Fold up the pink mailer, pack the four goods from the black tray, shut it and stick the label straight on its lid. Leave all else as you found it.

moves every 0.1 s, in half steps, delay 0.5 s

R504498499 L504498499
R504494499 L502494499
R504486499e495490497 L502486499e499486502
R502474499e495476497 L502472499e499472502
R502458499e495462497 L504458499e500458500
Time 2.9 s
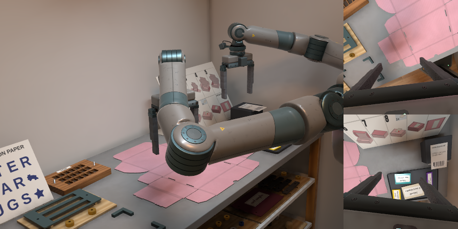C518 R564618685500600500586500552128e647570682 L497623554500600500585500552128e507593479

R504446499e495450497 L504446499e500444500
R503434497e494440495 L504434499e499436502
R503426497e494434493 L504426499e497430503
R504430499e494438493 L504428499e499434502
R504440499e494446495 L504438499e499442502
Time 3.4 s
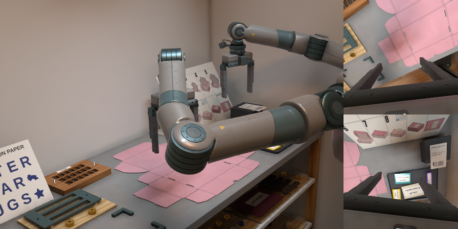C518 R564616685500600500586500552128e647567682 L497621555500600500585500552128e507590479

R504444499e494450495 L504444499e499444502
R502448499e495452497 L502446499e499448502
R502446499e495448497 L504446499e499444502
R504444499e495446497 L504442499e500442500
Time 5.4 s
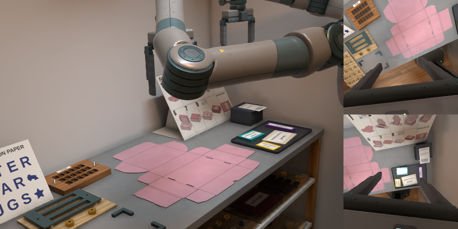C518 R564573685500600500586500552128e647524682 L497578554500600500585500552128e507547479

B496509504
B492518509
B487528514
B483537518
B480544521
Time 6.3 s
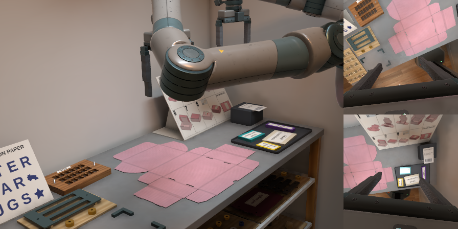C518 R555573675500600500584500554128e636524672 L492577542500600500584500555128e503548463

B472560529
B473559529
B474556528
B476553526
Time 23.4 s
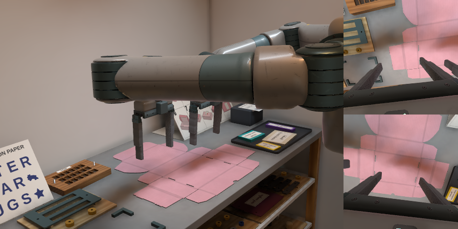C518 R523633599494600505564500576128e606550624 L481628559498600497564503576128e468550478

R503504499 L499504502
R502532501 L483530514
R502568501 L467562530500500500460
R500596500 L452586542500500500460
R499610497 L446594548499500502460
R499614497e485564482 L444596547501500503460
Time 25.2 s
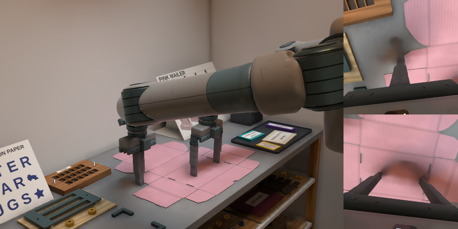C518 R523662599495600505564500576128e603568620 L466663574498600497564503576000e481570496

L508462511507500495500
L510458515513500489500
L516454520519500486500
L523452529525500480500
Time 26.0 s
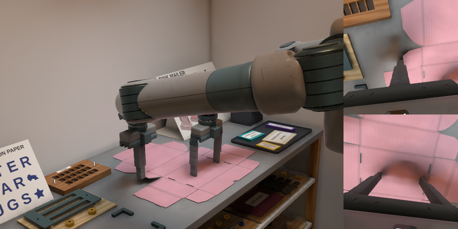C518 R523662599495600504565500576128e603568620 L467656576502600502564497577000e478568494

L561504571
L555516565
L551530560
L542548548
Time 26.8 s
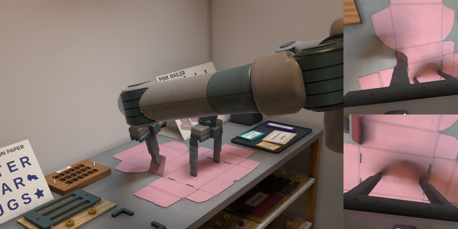C518 R523662599495600504565500576128e603568620 L482653595517597520562474574000e482571498

L485448478
L464428457e452458455
L454430438e443458438
L479458410495500504500e440468423
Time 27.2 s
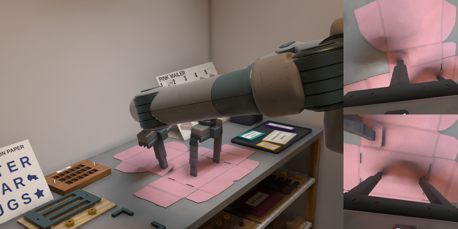C518 R523662599495600504565500576128e603568620 L487660599517597520562474574000e488575504

L518488389489500508500e446482417
L552510373484500512500e452486418
L566516370483500511500
L572520371482500513500
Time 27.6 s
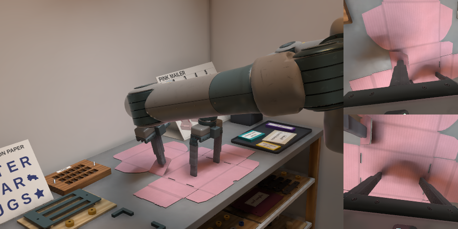C518 R523662599495600504565500576128e603568620 L482651594516597520562474574000e481570497

L574524372482502513500
L574526372482502513500e482500454
L572530371482500513500e486502460
L569544376483500511500e492514468
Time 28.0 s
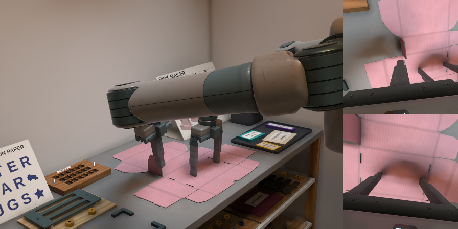C518 R523662599495600504565500576128e603568620 L487650575510598514563483575000e472567483

L565558392483500509500e500528479
L545554427
L525538464494500503500
L509520491
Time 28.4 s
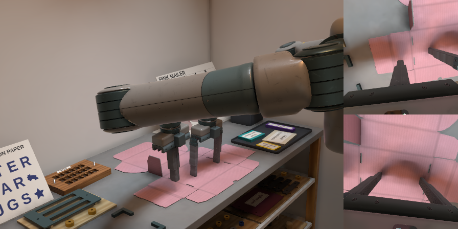C518 R523662599495600504565500576128e603568620 L499654554503600505565495576000e468566474

L507510504
L504504509
L506500510
L506490510
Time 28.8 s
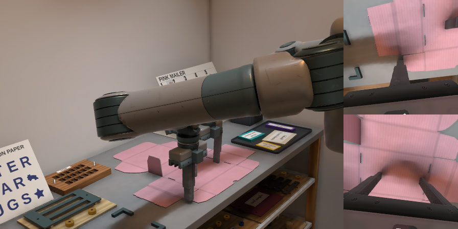C518 R523662599495600504565500576128e603568620 L507662540498600498564503576000e468570471

L506480510
L508468511504500497500
L511462513508500493500
L514456517513500489500
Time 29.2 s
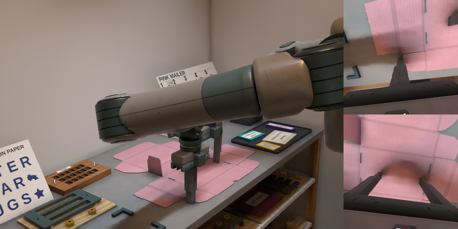C518 R523662599495600504565500576128e603568620 L508663540498600497564504576000e469571472

L518452521518500485500
L526450531526500478500
L535456540531500474500
L546474553530500475500e495514472
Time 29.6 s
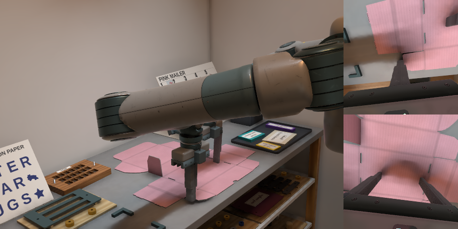C518 R523662599495600504565500576128e603568620 L508659541498600498564503576000e468569472

L555494565525500480500e508524507
L558506569e515522538
L558506569
L555516565
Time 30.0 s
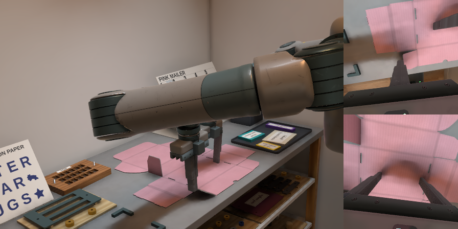C518 R523662599495600504565500576128e603568620 L511651544508599509564488576000e466568465

L550532562
L541550550
L528560536
L516548520
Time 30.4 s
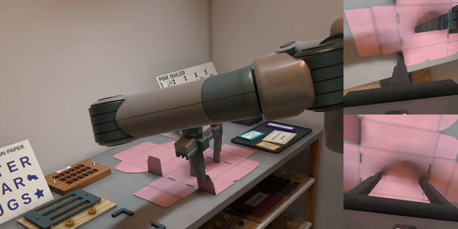C518 R523662599495600504565500576128e603568620 L520651554516597519562475574000e468571469

L507524508
L495482493
L485450478
L466434458e466452454
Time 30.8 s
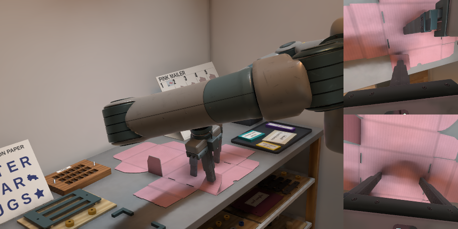C518 R523662599495600504565500576128e603568620 L527658563517597519562475574000e473576479

L452438446
R498520492 L454458447
R491520483 L464478457
R484520475 L475492468
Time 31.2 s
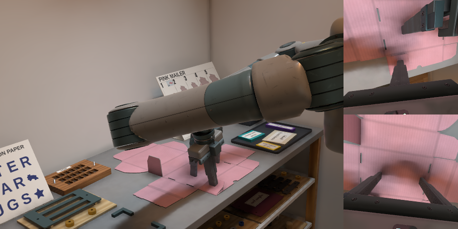C518 R523662599495600504565500576128e603568620 L527658563517597520562474574000e473577478

R480520470 L477496471
R483520472
R489520478 L489498487
hold
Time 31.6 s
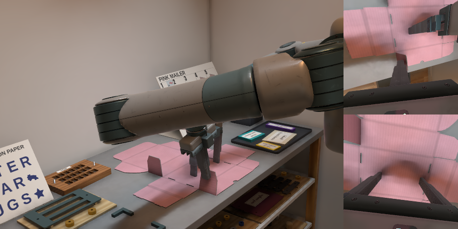C518 R523662599495600504565500576128e603568620 L520650555516597520562474574000e468570469

hold
hold
hold
hold
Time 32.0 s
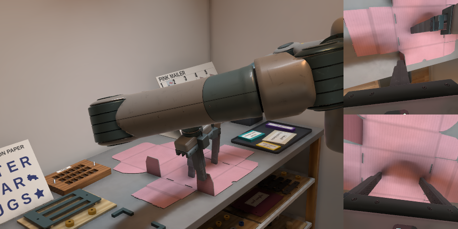C518 R521662596495600504565500576128e601568619 L517649552517597520562474574000e466570464

L498502499
L496502500
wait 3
R518488517498502499500 L465500531491500511500
R537460544498502499460 L436502565483500523514
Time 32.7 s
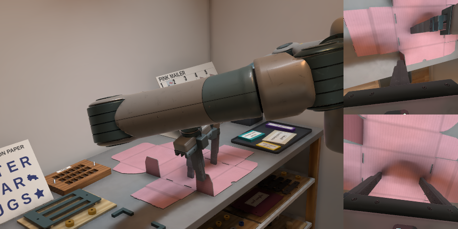C518 R520662596495600504564500576128e600568618 L517649551517597520562474574000e466570464

R563446576497502496460e566458541 L433504600479500529508e542468638
R574444596496502495460e575456542 L461508616479500529521e558472654
R579460608494500494460e572466536 L495516623485500526500
R571474615495500493460 L520526621488500521540
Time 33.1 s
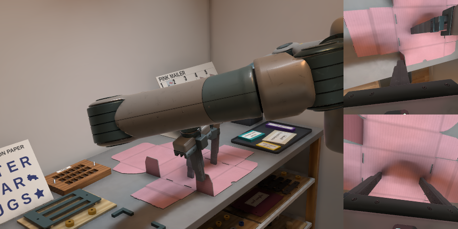C518 R520662596495600504564500576128e600568619 L516649552516597520562474574000e467570465

R552484625497500494462 L535544614495500513540
R528492630499500493464 L541560599498500508540
R506502634503500495500 L530562565500500504540
R485512629 L516552532501500503536
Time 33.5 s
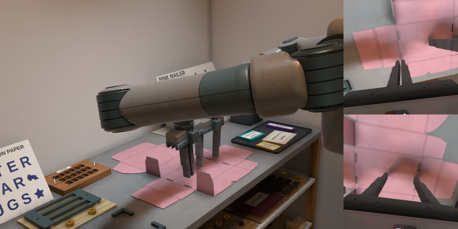C518 R529655608497600503565500576061e612562625 L506651567503600508565492576027e474565488

R465536611504500497500 L507538508
R452558590 L503528499
R458558555e417542456 L502524497
R474546527
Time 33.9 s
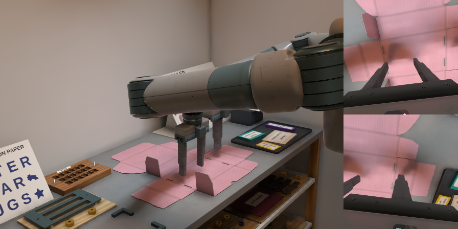C518 R537653629501600501565499576000e618561627 L512658586495600504565500576107e488570506

R485522506 L500524496500500500500
R490508492
R490500490
R488498489
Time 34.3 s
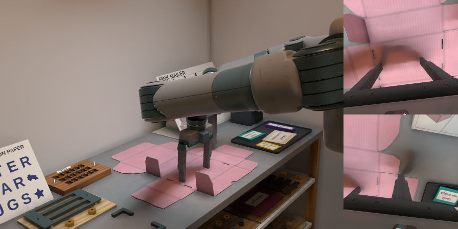C518 R532659647502600501565498576000e607567622 L513662588495600505565500576127e490572508

R490488492
R490478492
R489468491498500503500
R486464488494500506500
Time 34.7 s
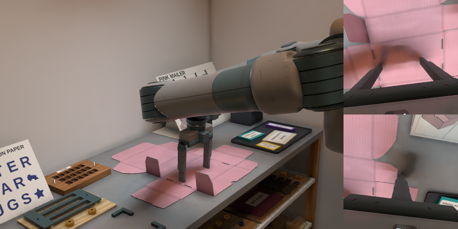C518 R530663649502600502565497576000e604568620 L513662588495600504565500576127e490573508

R484460484489500512500
R480454478482500515500
R472452468474500522500
R465456460469500526500
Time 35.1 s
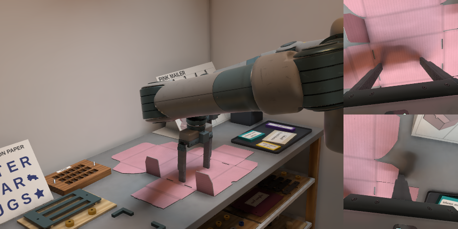C518 R529661648503600503565496576000e604567621 L513662588495600504565500576127e490573508

R452474446472500526500
R442494436478500520500e491516491
R437506428486500513500
R438506431
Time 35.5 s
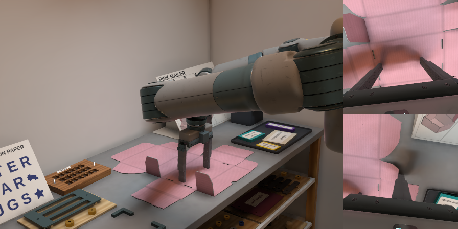C518 R528655647497600497565504576000e608564623 L513662588495600504565500576127e490573508

R443516434
R447530439
R457548451
R466556463
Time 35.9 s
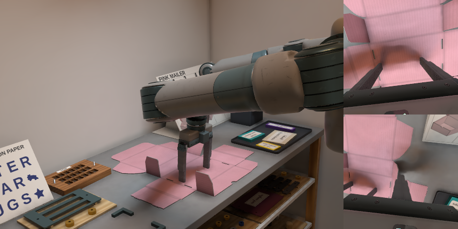C518 R521651638485597482563523574000e608566623 L513662588495600504565500576127e490573508

R480546478
R491522491
R503480506
R514448519e514466517
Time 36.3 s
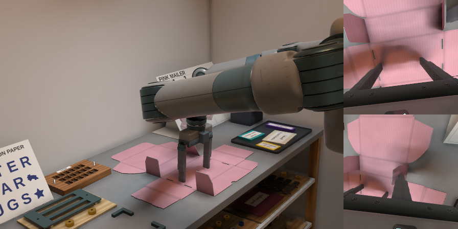C518 R511654628483597480563526573000e602569619 L513662588495600504565500576127e490573508

R537428541
R561430550501500498500
R590458532506500494500
R610488500509500491500
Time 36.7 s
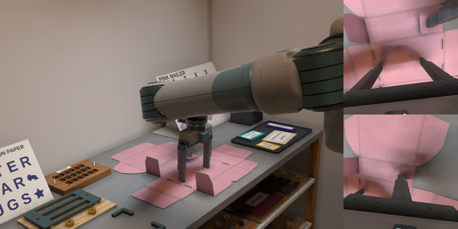C518 R508660625483597480563526573000e599573617 L513662588495600504565500576127e490573508

R627510473514500487500
R636516461515500485500e604482535
R637518455515500485500e601480529
R635522451515500485500e589482522
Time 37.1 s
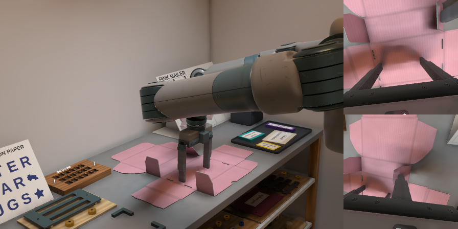C518 R515650631483597481563525573000e608565623 L513662588495600504565500576127e490573508

R637526448513500484500
R637530448513500484500
R633544450513500484500
R620554457512500486500
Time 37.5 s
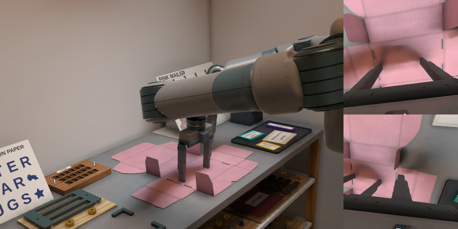C518 R535651628489599489565515575000e626562629 L513662588495600504565500576127e490573508

R582550468509500489500
R538536480
R507518488
R492508489
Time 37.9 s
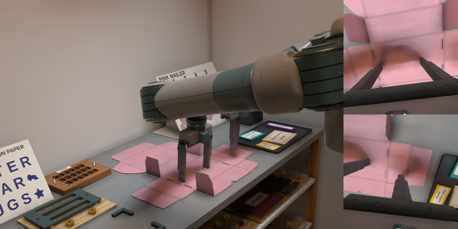C518 R557655619497600498565504576000e641561632 L513662588495600504565500576127e490573508

R490502490
R491498488
R491490488e490492501
R491480488e492486502
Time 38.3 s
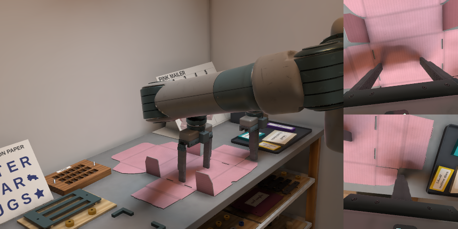C518 R570663615502600503565497576000e645564631 L513662588495600504565500576127e490573508

R489468487495498504500
R488460484492498507500
R484456480487498511500
R480452475482500515500
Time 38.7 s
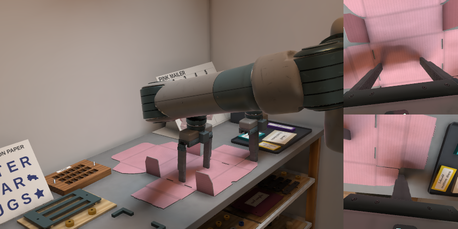C518 R570663614503600503566496575000e644565631 L513662588495600504565500576127e490573508

R473452467474500522500
R465456460468500528500
R454476447469500526500
R444498437475500520500
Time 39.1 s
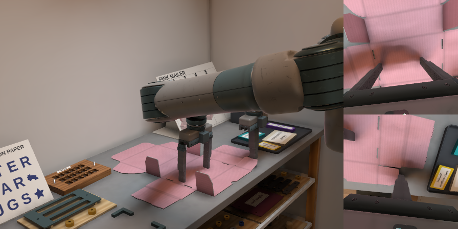C518 R569658613501600502565498576000e646561632 L513662588495600504565500576127e490573508

R439510432e463520497
R439510434
R445516435
R448528437
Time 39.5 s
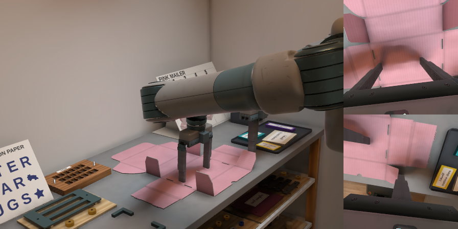C518 R566650609490599489564515575000e652560632 L513662588495600504565500576127e490573508

R459544447
R467554461
R480546478
R491524491
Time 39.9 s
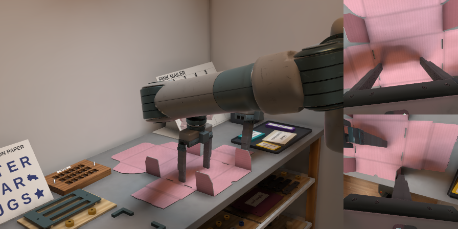C518 R556651598484597481563525573000e645564632 L513662588495600504565500576127e490573508

R504486505
R516452520e526468510
R533434544e547454515
R544436557e563452514
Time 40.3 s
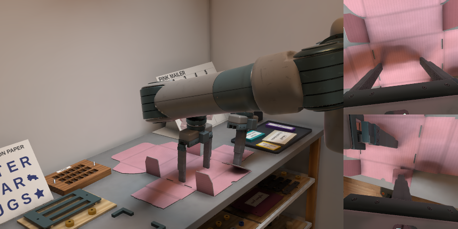C518 R549658590483597481563525573000e637569630 L513662588495600504565500576127e490573508

R537456548
R522476526
hold
R500498500
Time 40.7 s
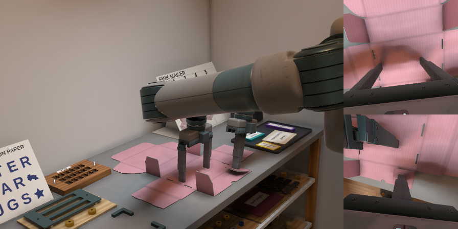C518 R550656592483597481563526573000e640566631 L513662588495600504565500576127e490573508

hold
hold
hold
hold
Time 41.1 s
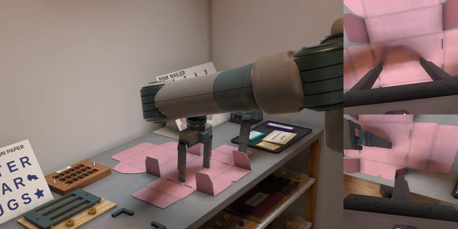C518 R556649599483597480563526573000e647562632 L513662588495600504565500576127e490573508

R497502498
hold
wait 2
R509498509504486500500 L504524497
R517496519509472500500 L505526498
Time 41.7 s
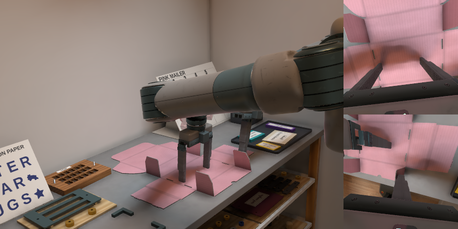C518 R556649599483597480563526573000e647562632 L513662588495600504565500576127e490573508

R524496527513460501500 L505526498502498501500
R526496528515456502500
R523498524515454502500
R520498522515454502514
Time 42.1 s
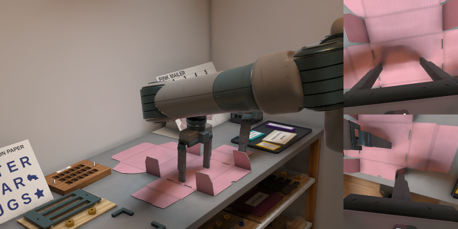C518 R556649599483597480563526573000e646562632 L513662588495600504565500576127e490573508

R515502515516456500507 L505526498500498500500
R509504512516456500509
R505508507515456502500e486490501
R503508504515456502512
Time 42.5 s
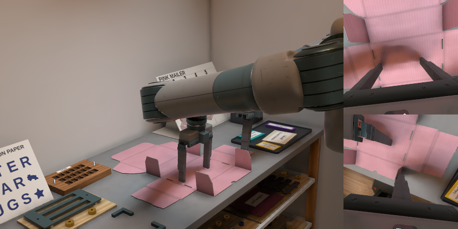C518 R559649603486598484545521587000e648560632 L513662588495600505565500576127e490573508

R500508500515456502500
R498508499515456502512
R497508498516454500500
R497508496516454500512
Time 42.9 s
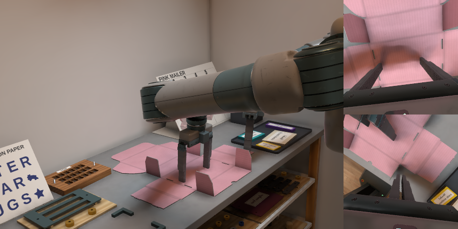C518 R562649605489599490521512597013e648559632 L513662588495600504565500576127e490573508

R497508498516454500500
R497510498515456502512
R497510498515456502500 L505526498
R495508497515456502512
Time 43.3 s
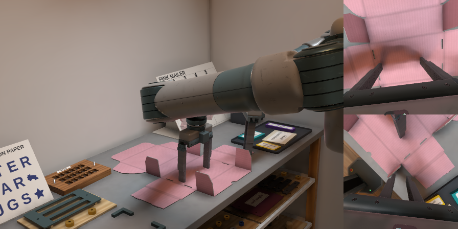C518 R562650605490599495496504600037e646558632 L513662588495600504565500576127e490573508

R491506495515456502500
R487504490515456502513
R483504486515456502500e467490498
R478502481515456502512e463490497
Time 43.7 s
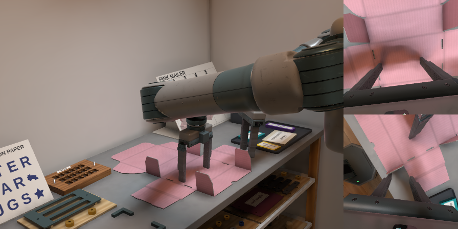C518 R561652605490599502470495595061e643558632 L513662588495600504565500576127e490573508

R475500479515454502500e461490496
R478498478513458501512e466500495
R484498484509470500500e477500496
R490498492504484500500
